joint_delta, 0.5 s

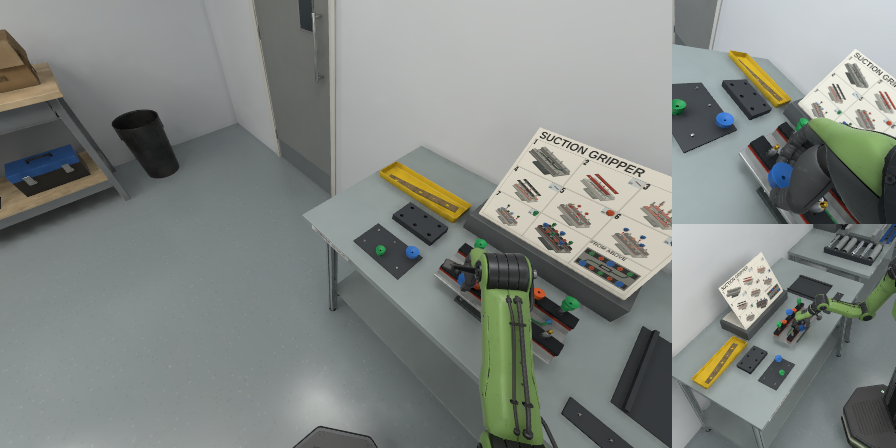R joints 12 12 110 -87 20, 529 -247 996, 0 0 -100, 95 -32 0, 26, tips 15 25 124, 23 66 125, 7 67 125, -11 43 56. Torso joints 844. Base. Camera 128 13 1598, 66 11 -74, 17 -99 0

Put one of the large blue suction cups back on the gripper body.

R460622555414725485t500512497i499496499m500494498r500499500 B500500500
